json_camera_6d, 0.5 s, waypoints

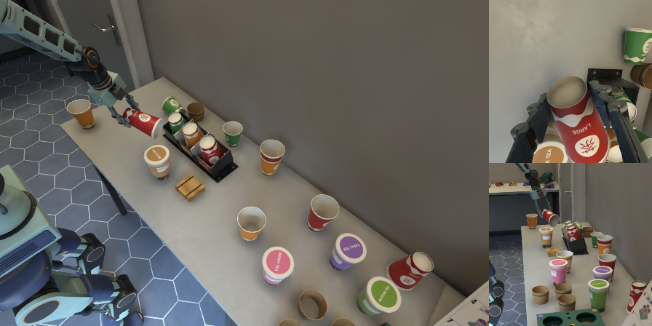R -421 -175 1038, 11 42 90, 39 -85 35, 57. Base. Camera 915, 6 -63 -78
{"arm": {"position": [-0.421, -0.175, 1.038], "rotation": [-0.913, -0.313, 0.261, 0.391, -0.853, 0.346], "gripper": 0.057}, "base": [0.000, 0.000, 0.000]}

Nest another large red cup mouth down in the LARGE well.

{"arm": {"position": [-0.276, -0.183, 0.928], "rotation": [-0.748, -0.645, -0.157, 0.630, -0.764, 0.138], "gripper": 0.056}, "base": [0.000, 0.000, 0.000]}
